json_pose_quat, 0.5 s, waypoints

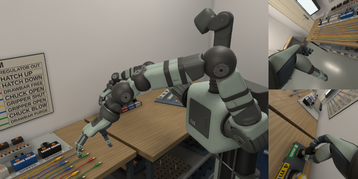R 379 -702 949, -1 0 -100, 99 13 0, 34, tips 13 15 105, 20 61 105, 6 62 105, -8 33 56. L 570 72 1155, 0 0 -100, -100 0 0, 81, tips 13 10 103, 18 -89 104, 3 -89 105, -11 -90 102. Base. Camera 644 696 1579, -30 -89 -35, -94 33 -3
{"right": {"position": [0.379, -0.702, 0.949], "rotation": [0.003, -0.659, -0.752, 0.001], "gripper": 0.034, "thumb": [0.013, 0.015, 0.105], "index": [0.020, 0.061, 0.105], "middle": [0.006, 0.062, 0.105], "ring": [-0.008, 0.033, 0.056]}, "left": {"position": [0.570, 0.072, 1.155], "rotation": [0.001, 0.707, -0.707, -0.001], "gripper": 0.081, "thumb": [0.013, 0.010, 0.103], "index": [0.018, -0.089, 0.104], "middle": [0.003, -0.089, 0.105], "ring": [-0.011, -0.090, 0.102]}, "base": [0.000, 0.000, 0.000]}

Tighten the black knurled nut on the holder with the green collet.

{"right": {"position": [0.378, -0.703, 0.949], "rotation": [0.005, -0.682, -0.731, 0.002], "gripper": 0.011, "thumb": [0.015, 0.044, 0.095], "index": [0.018, 0.047, 0.101], "middle": [0.005, 0.049, 0.100], "ring": [-0.008, 0.034, 0.051]}}
